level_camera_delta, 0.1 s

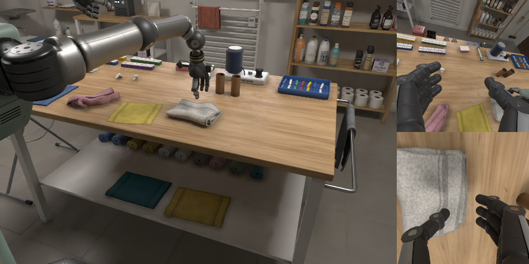R 1 538 1248, 6 99 14, 32 -15 93, 45, tips 0 -32 145, 23 30 147, 0 31 147, -23 30 147. L -406 221 1388, 49 55 68, 87 -20 -46, 76, tips 0 48 145, 23 -46 147, 0 -46 147, -23 -46 147. Camera 1466, 0 51 86, 100 1 0

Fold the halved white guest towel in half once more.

R496501492498501501501t500499500i500502500m500501500r500502500 L500500500500500500499t500500500i500501500m500500500r500500500
